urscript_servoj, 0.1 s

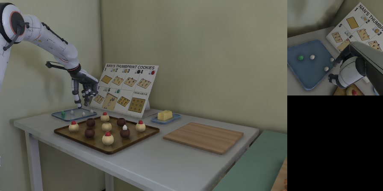R joints -30 23 83 -28 46 14, 685 346 78, -1 -1 -100, 97 23 -1, 15, tips 21 41 176, 22 93 178, 9 62 105, -14 57 94, -30 56 84. Torso joints 320. Base. Camera -85 -568 343, 81 56 -19, 57 -82 -1
servoj([-0.5302, 0.4099, 1.4454, -0.4898, 0.8042, 0.2489])
rq_move(227)
set_thumb([0.021, 0.041, 0.176])
set_index([0.022, 0.093, 0.178])
set_middle([0.009, 0.062, 0.105])
set_ring([-0.014, 0.057, 0.094])
set_little([-0.030, 0.056, 0.084])
set_torso([0.320])
set_base([0.000, 0.000, 0.0000])

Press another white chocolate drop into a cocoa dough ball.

servoj([-0.5472, 0.4398, 1.4449, -0.5160, 0.7698, 0.3138])
set_thumb([0.022, 0.041, 0.176])
set_index([0.022, 0.092, 0.178])
set_ring([-0.014, 0.057, 0.093])
